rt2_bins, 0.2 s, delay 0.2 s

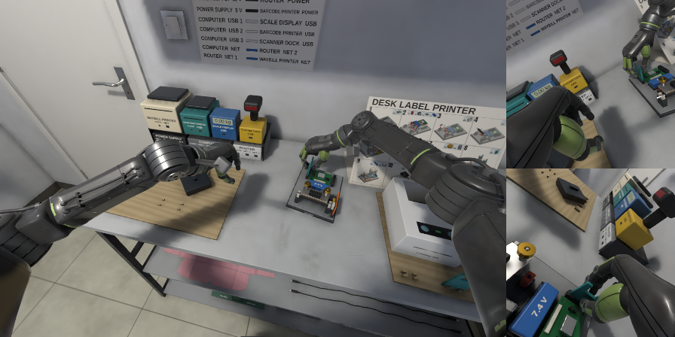R 648 -204 881, 5 6 -100, 39 92 7, 10, tips 15 34 124, 24 59 125, 7 60 125, -10 41 61, -22 40 55. L 518 52 973, 16 -31 -94, -91 31 -26, 17, tips 15 -24 124, 15 -69 126, 6 -44 74, -10 -41 66, -21 -39 60. Base. Head 0 43. Camera 107 0 1382, 72 0 -69, 0 -100 0

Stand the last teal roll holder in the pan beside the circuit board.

0 128 128 146 128 128 128 227 128 128 128 128 129 128 128 128 128 128 128 130 128 128 128 128 128 128 128 128 128 210 128 128 128 128 128 128 128 128 128 128 128 128 128 128 128 128 128 128 128 128
